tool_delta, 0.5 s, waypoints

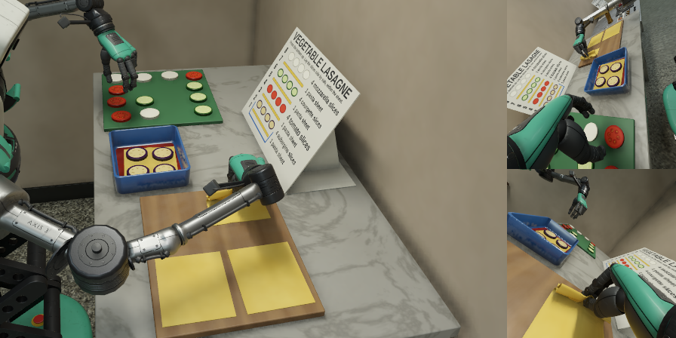R 4 719 950, -10 91 39, -23 -41 89, 0, tips 16 38 125, 26 47 125, 6 49 127, -10 43 56, -22 42 51. L -333 648 1308, 1 100 -1, -79 1 61, 61, tips 15 -8 124, 24 -85 125, 6 -85 125, -10 -40 66, -21 -40 59. Base. Camera 771, 4 57 82, 100 -6 0

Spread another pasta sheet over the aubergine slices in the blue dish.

R500498508503500500501t503531485i492487494m498485491r500500500l500500500 L500500500500500500501t500501500i500500500m500500500r500500500l499500499 B500500500
